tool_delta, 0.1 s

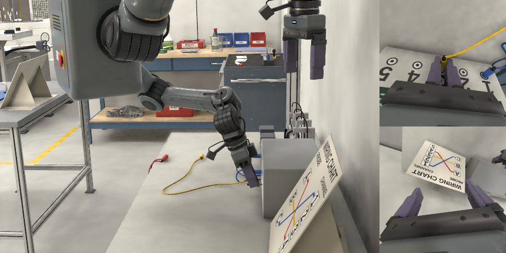R 246 190 1157, 0 100 0, -37 0 93, 94. L 176 589 1512, 37 93 -4, 11 0 99, 14. Base. Camera 643, -1 26 97, 100 3 0

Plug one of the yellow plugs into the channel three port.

R500500500 L497500501500500500487 B500500500
